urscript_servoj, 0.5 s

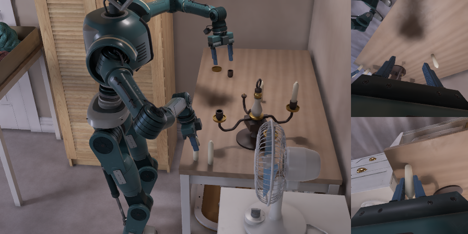R joints 67 59 -102 131 -136 73 -95, 342 -209 898, 26 -1 -97, 5 100 0, 21. L joints 77 64 -78 111 89 -78 -13, 451 254 1042, 13 -22 -97, 85 53 0, 72. Torso joints 486. Base. Camera 398 -1610 1940, -8 84 -54, 100 7 -3
servoj([1.1685, 1.0219, -1.7882, 2.2866, -2.3817, 1.2745, -1.6533]) # right
rq_move(206) # right
servoj([1.3452, 1.1226, -1.3549, 1.9286, 1.5460, -1.3620, -0.2234]) # left
rq_move(88) # left
set_torso([0.486])
set_base([0.000, 0.000, 0.0000])

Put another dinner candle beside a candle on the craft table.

servoj([1.1485, 1.0147, -1.7970, 2.2660, -2.4053, 1.2566, -1.6502]) # right
rq_move(213) # right
set_base([0.000, 0.000, -0.0001])
